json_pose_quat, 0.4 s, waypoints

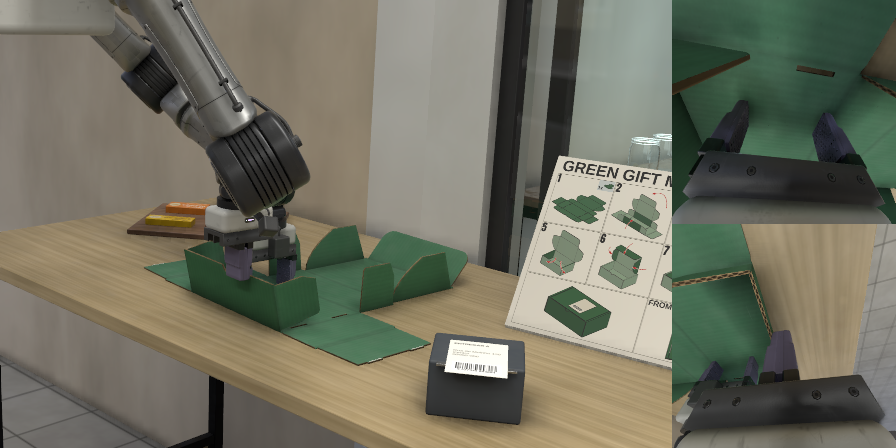R 280 -158 86, 0 0 -100, -99 -15 0, 0. L 398 -35 15, 0 0 -100, 99 14 0, 80. Base. Camera -423 -1490 532, 54 81 -24, 84 -54 4
{"right": {"position": [0.280, -0.158, 0.086], "rotation": [0.003, 0.758, -0.652, 0.000], "gripper": 0.000}, "left": {"position": [0.398, -0.035, 0.015], "rotation": [0.000, 0.655, 0.755, 0.000], "gripper": 0.080}, "base": [0.000, 0.000, 0.000]}

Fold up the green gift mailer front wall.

{"right": {"position": [0.254, -0.163, 0.090], "rotation": [-0.002, 0.758, -0.652, 0.001], "gripper": 0.047}, "left": {"position": [0.395, -0.034, 0.006], "rotation": [0.000, 0.660, 0.751, 0.000]}}
